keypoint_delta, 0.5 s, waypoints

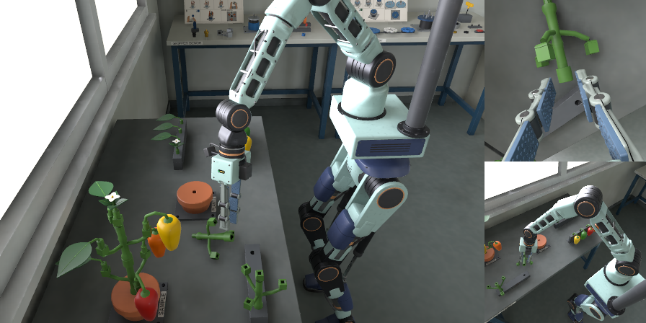R -31 718 758, -4 97 -23, 48 22 85, 31. Base. Camera 821, 0 58 82, 100 0 0

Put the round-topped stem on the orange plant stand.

R565515447403483578398472583 B500500500
